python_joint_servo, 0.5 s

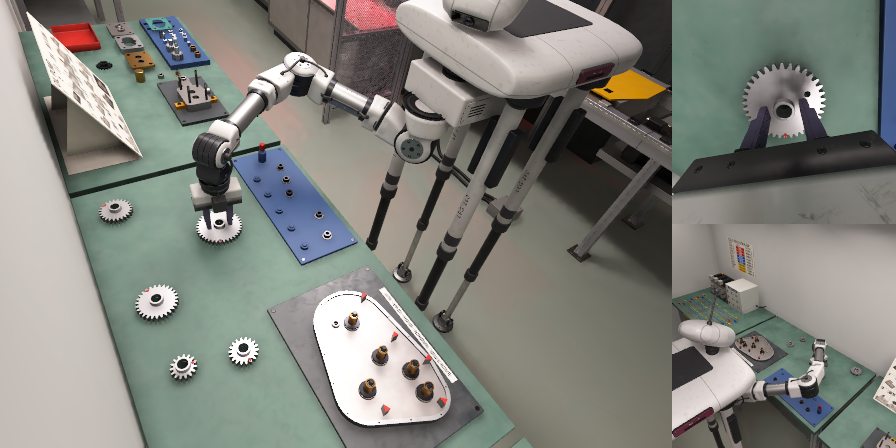R joints 55 104 -95 93 -76 85 -44, 774 -84 21, -1 -1 -100, -99 16 1, 41. Torso joints 574. Base. Camera 1008 650 832, -44 -53 -72, -84 53 13
arm.servo_j([0.969, 1.823, -1.663, 1.630, -1.326, 1.477, -0.775])
arm.gripper.move(0.041)
torso.move(0.574)
base.move(0.000, 0.000, 0.000)

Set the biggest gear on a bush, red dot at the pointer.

arm.servo_j([0.970, 1.819, -1.667, 1.634, -1.330, 1.472, -0.773])
arm.gripper.move(0.001)
